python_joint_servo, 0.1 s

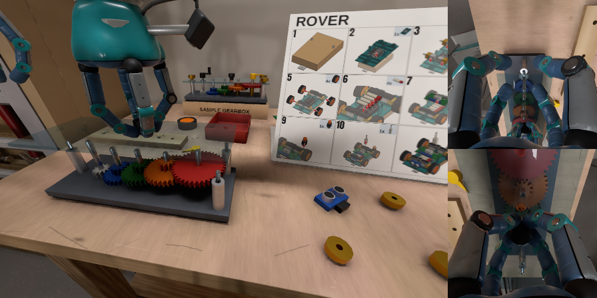R joints 91 9 -68 84 86 -95 -30, 379 82 111, 0 0 -100, -52 86 0, 11, tips 0 -12 121, 10 0 121, 0 13 121, -15 0 122. L joints 79 71 -60 112 -81 96 89, 426 284 173, 0 0 -100, 86 50 0, 36, tips 0 25 123, 24 0 123, 0 -25 123, -25 0 123. Torso joints 404. Base. Head -5 31. Camera 167 -8 198, 85 -8 -52, -9 -100 0
right.servo_j([1.595, 0.164, -1.192, 1.458, 1.503, -1.651, -0.522])
right.gripper.move(0.011)
right.move_thumb(0.000, -0.012, 0.121)
right.move_index(0.010, 0.000, 0.121)
right.move_middle(0.000, 0.013, 0.121)
right.move_ring(-0.015, 0.000, 0.122)
left.servo_j([1.374, 1.245, -1.054, 1.955, -1.411, 1.673, 1.551])
left.gripper.move(0.036)
left.move_thumb(0.000, 0.025, 0.123)
left.move_index(0.024, 0.000, 0.123)
left.move_middle(0.000, -0.025, 0.123)
left.move_ring(-0.025, 0.000, 0.123)
torso.move(0.404)
base.move(0.000, 0.000, 0.000)
head.move(-0.089, 0.542)

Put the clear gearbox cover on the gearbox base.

right.servo_j([1.589, 0.169, -1.195, 1.473, 1.498, -1.648, -0.518])
right.gripper.move(0.000)
right.move_thumb(0.000, 0.015, 0.100)
right.move_index(-0.021, -0.001, 0.096)
right.move_middle(0.001, -0.023, 0.088)
right.move_ring(0.023, 0.000, 0.089)
left.move_index(0.025, 0.000, 0.123)
left.move_ring(-0.024, 0.000, 0.123)
head.move(-0.086, 0.542)
